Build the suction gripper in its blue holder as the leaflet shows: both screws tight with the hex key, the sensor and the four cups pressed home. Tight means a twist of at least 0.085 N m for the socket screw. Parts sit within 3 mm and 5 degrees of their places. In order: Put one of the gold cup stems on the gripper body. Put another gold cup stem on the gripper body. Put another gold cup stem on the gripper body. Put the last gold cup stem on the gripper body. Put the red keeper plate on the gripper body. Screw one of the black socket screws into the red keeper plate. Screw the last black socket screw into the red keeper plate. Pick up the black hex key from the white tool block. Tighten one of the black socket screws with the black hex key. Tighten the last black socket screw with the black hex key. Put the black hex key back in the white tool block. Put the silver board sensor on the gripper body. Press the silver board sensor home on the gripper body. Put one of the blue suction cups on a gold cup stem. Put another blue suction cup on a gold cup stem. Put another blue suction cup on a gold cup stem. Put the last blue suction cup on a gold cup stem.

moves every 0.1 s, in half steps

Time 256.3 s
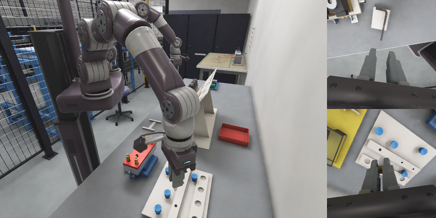C528 R510598326500600499464501593011e471501370 L521590536500600500432500427024e469487523

R463460542
R445464567502498501500
R433464588502496501500
R427470605
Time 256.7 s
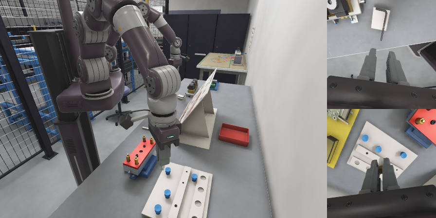C528 R499588339501600499462502592011e462488381 L521590536500600500432500427024e469487523

R426480611
R433492606503502503500
R442498592
R456502572502502501500
